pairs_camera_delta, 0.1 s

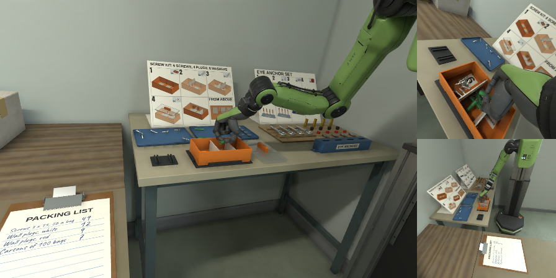R 52 14 795, -12 95 28, -72 -28 64, 0, tips 17 35 106, 19 54 108, 7 45 63, -10 43 56. Base. Camera 1156, 11 -92 -37

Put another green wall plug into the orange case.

position x=+0 y=+16 z=+0 rotation rx=-1.1 ry=-1.9 rz=-0.3 grip=+1 thumb thumb_x=+1 thumb_y=+7 thumb_z=-3 index index_x=+2 index_y=-6 index_z=-3 middle middle_x=+0 middle_y=+0 middle_z=+0 ring ring_x=+0 ring_y=+0 ring_z=+0 | base forward=+0 left=+0 turn_left=+0.0
